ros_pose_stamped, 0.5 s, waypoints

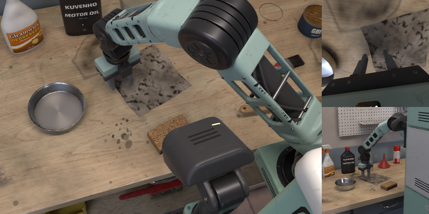R 638 216 31, 2 -5 -100, 30 -95 6, 45. Camera 33 357 952, 46 -21 -86, -30 -95 7
pose: {position: {x: 0.6383, y: 0.2156, z: 0.0312}, orientation: {x: 0.988, y: 0.153, z: 0.005, w: 0.028}}
gripper: {position: 0.0452}

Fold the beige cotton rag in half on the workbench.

pose: {position: {x: 0.6384, y: 0.2144, z: 0.0107}, orientation: {x: 0.988, y: 0.152, z: 0.005, w: 0.027}}
